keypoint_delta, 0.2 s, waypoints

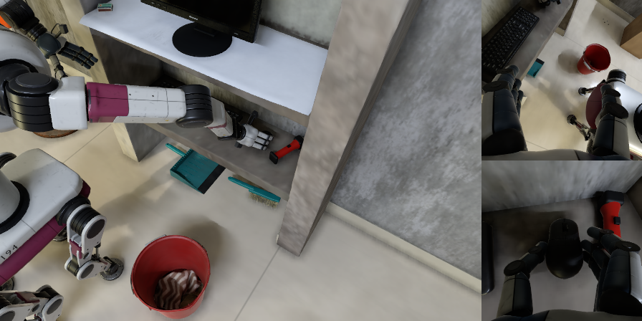R 109 1034 921, 55 69 47, 73 -12 -67, 54, tips 0 -32 149, 23 48 147, 0 39 149, -23 39 149. L -524 750 948, 64 72 -25, -18 -18 -97, 126, tips 0 76 145, 23 -74 147, 0 -74 147, -23 -74 147. Camera 1083, 3 79 61, 100 -3 0

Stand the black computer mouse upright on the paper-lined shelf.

R485481476510498491489502511t500522496i500501500m500482498r500484498 L500500500
